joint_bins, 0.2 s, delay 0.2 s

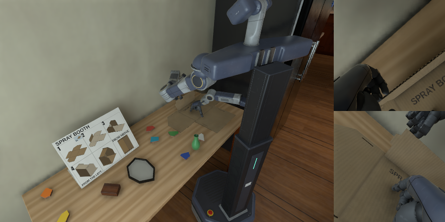R joints -38 5 0 81 -11 -51 19, 417 41 12, -1 0 -100, 92 40 -1, 70, tips 14 -10 124, 15 106 123, 6 44 74, -10 41 66, -22 39 59. L joints 22 56 -72 55 49 -80 51, 542 134 91, -50 -19 -84, -79 -29 54, 17, tips 16 -20 106, 19 -59 100, 6 -44 74, -10 -40 66, -21 -39 60. Torso joints 740. Base. Camera -637 678 946, 76 -28 -59, -39 -92 -7

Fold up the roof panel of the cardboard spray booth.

128 128 128 128 128 128 128 147 128 128 128 128 128 128 128 128 128 128 128 128 128 128 128 132 124 127 140 125 122 138 57 128 128 128 127 123 131 128 128 128 128 128 128 128 128 128 128 128 128 128
